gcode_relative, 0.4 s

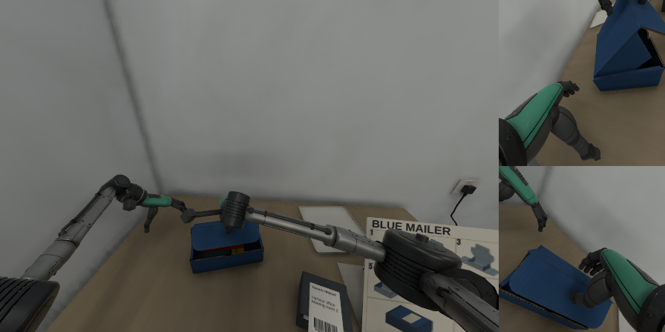R 550 20 923, 18 2 -98, 98 9 19, 51, tips 15 13 124, 21 79 125, 4 79 125, -12 80 122, -28 81 109. L 642 255 847, -8 -5 -100, -57 82 0, 96, tips 15 22 117, 21 -116 118, 4 -117 119, -12 -117 116, -28 -112 97. Base. Camera 144 -9 1337, 88 -9 -46, -10 -100 1

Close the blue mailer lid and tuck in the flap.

T1 G91 G1 X-4.0 Y0.3 Z-4.2 A0.0 B-0.5 C0.0 S50.1
T1 M100 (thumb) -0.5 1.4 -0.1
